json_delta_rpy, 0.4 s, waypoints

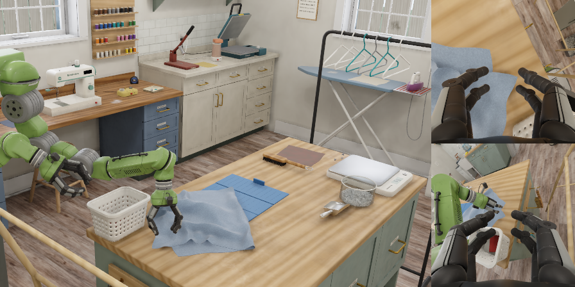R 445 181 1177, 66 53 -53, 28 -83 -48, 28, tips 19 -22 146, 18 22 147, -18 22 147, -18 -22 147. L 603 404 979, 21 -16 -96, -52 -85 3, 51, tips 18 33 147, 18 -33 146, -18 -33 146, -18 33 147. Camera 1706 -711 1924, -58 73 -36, 77 64 5

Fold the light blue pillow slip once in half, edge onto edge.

{"right": {"position": {"x": -0.5, "y": -0.2, "z": -0.2}, "rotation": {"roll": 0.1, "pitch": 0.0, "yaw": -0.5}, "thumb": {"thumb_x": 0.0, "thumb_y": 0.2, "thumb_z": 0.2}, "middle": {"middle_x": 0.0, "middle_y": -0.2, "middle_z": -0.2}, "ring": {"ring_x": 0.0, "ring_y": 0.3, "ring_z": -0.3}}, "left": {"position": {"x": 6.4, "y": 0.7, "z": -24.2}, "rotation": {"roll": -0.1, "pitch": -3.3, "yaw": -6.3}, "thumb": {"thumb_x": 0.0, "thumb_y": -0.7, "thumb_z": 0.3}, "index": {"index_x": 0.0, "index_y": 0.0, "index_z": 0.3}, "middle": {"middle_x": 0.0, "middle_y": -0.4, "middle_z": 0.3}, "ring": {"ring_x": 0.0, "ring_y": -0.2, "ring_z": 0.3}}}
